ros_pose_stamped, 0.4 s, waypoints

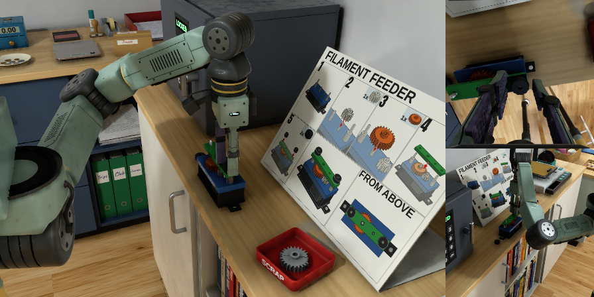R 583 119 961, 2 0 -100, -12 -99 -1, 38. Base. Camera 340 -564 1405, 27 82 -50, 95 -32 0
pose: {position: {x: 0.5835, y: 0.1188, z: 0.9608}, orientation: {x: -0.998, y: 0.063, z: -0.008, w: 0.003}}
gripper: {position: 0.0376}
base: {forward: 0.0000, left: 0.0000, turn_left: 0.000}

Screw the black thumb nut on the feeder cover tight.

pose: {position: {x: 0.5833, y: 0.1183, z: 0.9614}, orientation: {x: -0.998, y: 0.063, z: -0.008, w: 0.003}}
gripper: {position: 0.0000}
base: {forward: 0.0000, left: -0.0003, turn_left: 0.000}
